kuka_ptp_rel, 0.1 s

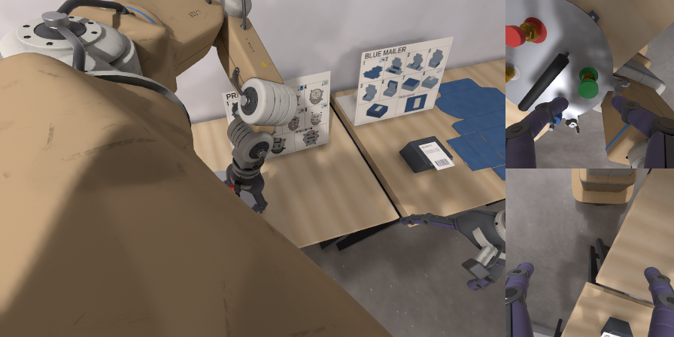R joints 93 5 -97 80 -84 4 76, 398 -93 339, 0 0 -100, 0 100 0, 126, tips 0 -74 146, 0 74 147. L joints 79 40 -115 141 -69 -21 -58, 148 243 249, -18 -7 -98, 43 -90 -1, 50, tips 0 34 146, 0 -33 146. Torso joints 722. Base. Head 55 60. Camera 54 56 795, 28 41 -87, 82 -57 0

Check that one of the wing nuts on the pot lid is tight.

L: PTP_REL {A1 1.24, A2 -0.76, A3 0.81, A4 -2.37, A5 -0.65, A6 3.46, A7 -3.05}
L: GRIP(99.0)
L: SET_thumb({thumb_x 0.0, thumb_y 11.3, thumb_z 0.0})
L: SET_index({index_x 0.0, index_y -11.7, index_z 0.0})
